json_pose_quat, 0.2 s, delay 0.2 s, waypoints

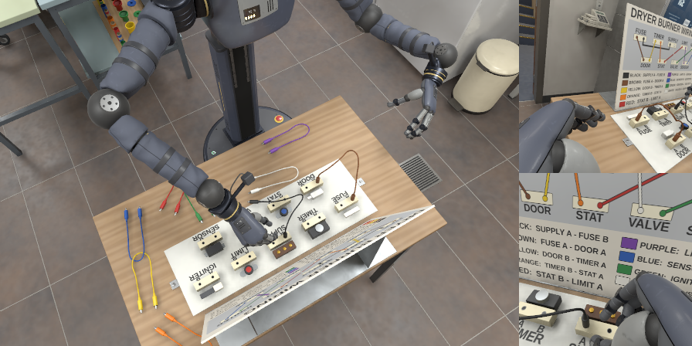R 621 -266 85, 3 54 -84, 100 -9 -2, 9, tips 15 30 124, 15 65 125, 6 43 74, -10 40 66, -21 39 60. L 539 236 140, -15 -79 -59, -96 25 -9, 96, tips 15 12 123, 21 -106 124, 4 -106 125, -13 -107 122, -28 -104 102. Camera 941 -442 1131, -42 20 -89, 51 86 -4
{"right": {"position": [0.621, -0.266, 0.085], "rotation": [0.199, -0.710, -0.645, -0.203], "gripper": 0.009, "thumb": [0.015, 0.030, 0.124], "index": [0.015, 0.065, 0.125], "middle": [0.006, 0.043, 0.074], "ring": [-0.010, 0.040, 0.066], "little": [-0.021, 0.039, 0.060]}, "left": {"position": [0.539, 0.236, 0.140], "rotation": [0.334, 0.529, -0.718, 0.307], "gripper": 0.096, "thumb": [0.015, 0.012, 0.123], "index": [0.021, -0.106, 0.124], "middle": [0.004, -0.106, 0.125], "ring": [-0.013, -0.107, 0.122], "little": [-0.028, -0.104, 0.102]}}

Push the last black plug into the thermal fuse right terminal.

{"right": {"position": [0.582, -0.284, 0.105], "rotation": [0.140, -0.766, -0.616, -0.116], "index": [0.015, 0.064, 0.125]}}
